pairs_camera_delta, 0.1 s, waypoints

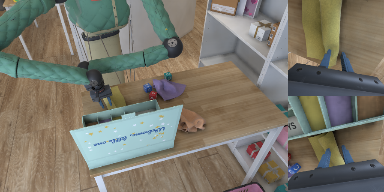R -214 50 1292, 20 68 70, -94 33 -5, 36. L -269 -16 1413, 30 64 71, -92 40 2, 31. Base. Camera 962, -4 -73 -68

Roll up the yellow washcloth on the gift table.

R: position x=+1 y=+7 z=+8 rotation rx=+0.5 ry=+1.4 rz=-1.5 grip=-4 | L: position x=+0 y=+2 z=+2 rotation rx=-0.1 ry=-0.2 rz=+0.2 grip=+1 | base forward=+0 left=+0 turn_left=+0.0
